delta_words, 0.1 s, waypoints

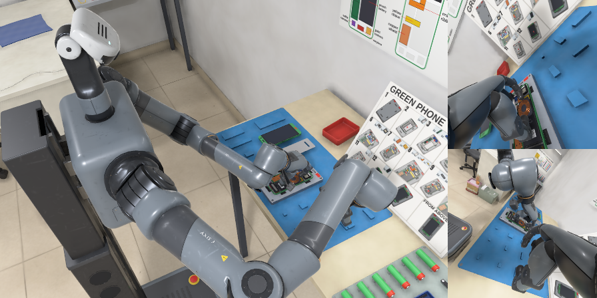R 204 871 645, -1 100 0, -27 0 96, 23, tips 17 19 108, 26 74 109, 6 44 75, -13 40 66. L 118 960 853, -10 97 21, -82 4 -58, 19, tips 17 -21 108, 26 -70 109, 6 -44 66, -13 -42 59. Base. Camera 981, -7 69 72, 99 11 0

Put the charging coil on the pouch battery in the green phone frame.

R left 1 open 1t500500500i500500500m500500499r500500500 L close 4t501498498i500502500m500500500r500500500 B500500500
